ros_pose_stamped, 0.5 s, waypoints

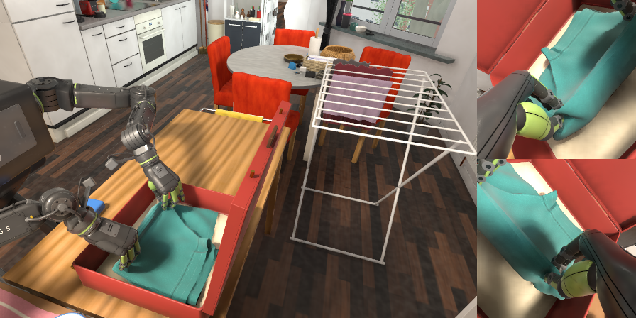R 539 -122 80, -4 -1 -100, 95 31 -4, 0, tips 19 39 124, 21 55 126, 8 51 126, -13 47 122, -27 49 110. L 539 75 78, -4 2 -100, -95 32 4, 1, tips 13 -42 122, 22 -55 127, 4 -61 125, -13 -49 122, -28 -87 110. Base. Camera 928 -475 724, -22 78 -59, 96 29 3
right_pose: {position: {x: 0.5390, y: -0.1224, z: 0.0804}, orientation: {x: -0.586, y: -0.810, z: 0.016, w: 0.010}}
right_gripper: {position: 0.0000}
right_thumb: {thumb_x: 0.0191, thumb_y: 0.0387, thumb_z: 0.1241}
right_index: {index_x: 0.0207, index_y: 0.0554, index_z: 0.1264}
right_middle: {middle_x: 0.0082, middle_y: 0.0515, middle_z: 0.1263}
right_ring: {ring_x: -0.0128, ring_y: 0.0471, ring_z: 0.1219}
right_little: {little_x: -0.0271, little_y: 0.0488, little_z: 0.1095}
left_pose: {position: {x: 0.5386, y: 0.0750, z: 0.0784}, orientation: {x: 0.584, y: -0.811, z: -0.018, w: 0.012}}
left_gripper: {position: 0.0011}
left_thumb: {thumb_x: 0.0126, thumb_y: -0.0417, thumb_z: 0.1222}
left_index: {index_x: 0.0215, index_y: -0.0550, index_z: 0.1270}
left_middle: {middle_x: 0.0040, middle_y: -0.0606, middle_z: 0.1251}
left_ring: {ring_x: -0.0127, ring_y: -0.0488, ring_z: 0.1218}
left_little: {little_x: -0.0284, little_y: -0.0874, little_z: 0.1098}
base: {forward: 0.0000, left: 0.0000, turn_left: 0.000}

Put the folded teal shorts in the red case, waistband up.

right_pose: {position: {x: 0.5094, y: -0.1229, z: 0.0439}, orientation: {x: -0.585, y: -0.808, z: 0.054, w: 0.038}}
right_thumb: {thumb_x: 0.0205, thumb_y: 0.0755, thumb_z: 0.1034}
right_index: {index_x: 0.0194, index_y: 0.0305, index_z: 0.1144}
right_middle: {middle_x: 0.0054, middle_y: 0.0386, middle_z: 0.1194}
right_ring: {ring_x: -0.0127, ring_y: 0.0476, ring_z: 0.1218}
right_little: {little_x: -0.0270, little_y: 0.0488, little_z: 0.1095}
left_pose: {position: {x: 0.5090, y: 0.0749, z: 0.0421}, orientation: {x: 0.583, y: -0.810, z: -0.056, w: 0.040}}
left_gripper: {position: 0.0006}
left_thumb: {thumb_x: 0.0198, thumb_y: -0.0719, thumb_z: 0.1057}
left_index: {index_x: 0.0181, index_y: -0.0276, index_z: 0.1140}
left_middle: {middle_x: 0.0040, middle_y: -0.0517, middle_z: 0.1207}
left_ring: {ring_x: -0.0128, ring_y: -0.0488, ring_z: 0.1218}
left_little: {little_x: -0.0273, little_y: -0.0876, little_z: 0.1100}
base: {forward: 0.0000, left: 0.0002, turn_left: 0.000}
